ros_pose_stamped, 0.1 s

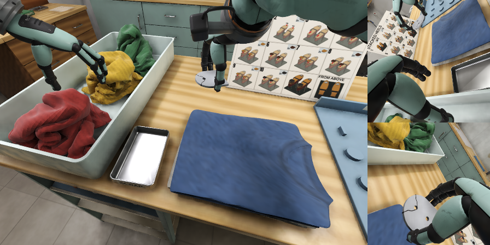R 550 -57 218, 0 0 -100, 98 21 0, 55, tips 13 5 104, 17 73 105, 4 73 105. L 530 207 219, 0 0 -100, -32 95 0, 70, tips 13 2 105, 18 -81 105, 3 -81 105. Base. Head 0 29. Camera 256 2 400, 67 0 -74, 0 -100 0
right_pose: {position: {x: 0.5501, y: -0.0566, z: 0.2182}, orientation: {x: 0.630, y: 0.776, z: 0.000, w: 0.003}}
right_gripper: {position: 0.0551}
right_thumb: {thumb_x: 0.0127, thumb_y: 0.0052, thumb_z: 0.1044}
right_index: {index_x: 0.0175, index_y: 0.0726, index_z: 0.1054}
right_middle: {middle_x: 0.0036, middle_y: 0.0731, middle_z: 0.1052}
left_pose: {position: {x: 0.5302, y: 0.2072, z: 0.2187}, orientation: {x: -0.161, y: 0.987, z: 0.000, w: 0.002}}
left_gripper: {position: 0.0702}
left_thumb: {thumb_x: 0.0132, thumb_y: 0.0020, thumb_z: 0.1047}
left_index: {index_x: 0.0178, index_y: -0.0805, index_z: 0.1055}
left_middle: {middle_x: 0.0035, middle_y: -0.0810, middle_z: 0.1054}
base: {forward: 0.0000, left: 0.0000, turn_left: 0.000}
head: {pan: -0.001, tilt: 0.499}

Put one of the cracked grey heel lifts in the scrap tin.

right_pose: {position: {x: 0.5497, y: -0.0565, z: 0.2185}, orientation: {x: 0.630, y: 0.776, z: 0.000, w: 0.003}}
right_gripper: {position: 0.0405}
right_thumb: {thumb_x: 0.0127, thumb_y: 0.0074, thumb_z: 0.1045}
right_index: {index_x: 0.0174, index_y: 0.0699, index_z: 0.1054}
right_middle: {middle_x: 0.0036, middle_y: 0.0722, middle_z: 0.1051}
left_pose: {position: {x: 0.5298, y: 0.2073, z: 0.2190}, orientation: {x: -0.161, y: 0.987, z: 0.000, w: 0.002}}
left_gripper: {position: 0.0701}
left_thumb: {thumb_x: 0.0133, thumb_y: 0.0016, thumb_z: 0.1047}
left_index: {index_x: 0.0178, index_y: -0.0807, index_z: 0.1055}
left_middle: {middle_x: 0.0036, middle_y: -0.0807, middle_z: 0.1054}
base: {forward: 0.0003, left: 0.0399, turn_left: 0.012}
